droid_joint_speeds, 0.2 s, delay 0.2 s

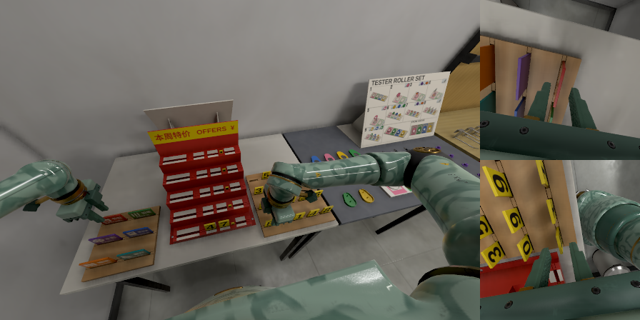R joints 65 47 -90 129 -151 104 140, 308 -168 79, 0 0 -100, -100 -1 0, 30. L joints 58 62 -70 94 102 -95 -31, 443 387 74, 0 0 -100, 100 0 0, 30. Torso joints 419. Base. Camera 118 -17 592, 66 -15 -74, -22 -98 0

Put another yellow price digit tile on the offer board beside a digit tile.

[-0.12, -0.04, -0.04, -0.12, -0.08, -0.12, 0.01, 0.73, 0.00, 0.01, 0.00, 0.01, 0.00, 0.00, 0.00, 0.73, 0.000, 0.000, 0.000, 0.00]
